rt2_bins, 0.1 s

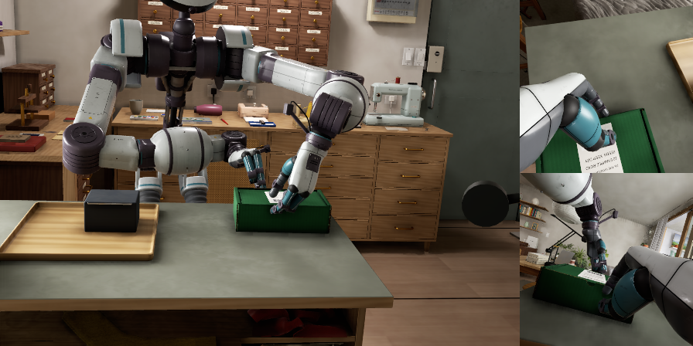R 684 139 921, 71 15 -69, 70 -24 67, 3, tips 21 41 153, 24 74 155, 9 54 93. L 855 125 943, -57 -36 -74, -81 13 57, 16, tips 21 -33 153, 23 -85 155, 9 -54 93. Base. Camera 2190 -319 1361, -93 28 -24, 27 96 6

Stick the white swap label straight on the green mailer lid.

0 128 128 128 128 128 128 244 128 128 128 128 128 128 128 128 128 128 128 128 128 128 128 226 128 128 128 128 128 128 128 128 128 128 128 128
